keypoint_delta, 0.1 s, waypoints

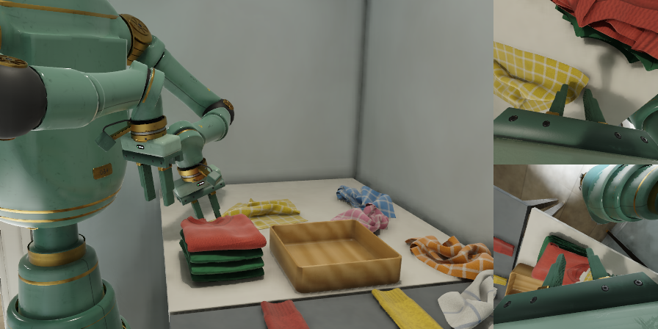R -165 261 812, 8 99 12, -82 0 58, 40. L -87 385 1026, 26 95 18, -86 31 -40, 30. Base. Camera 1222, 0 24 97, 100 -1 0

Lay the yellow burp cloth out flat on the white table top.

R501500500498500500498499501 L499457499500500502499500502 B500500500
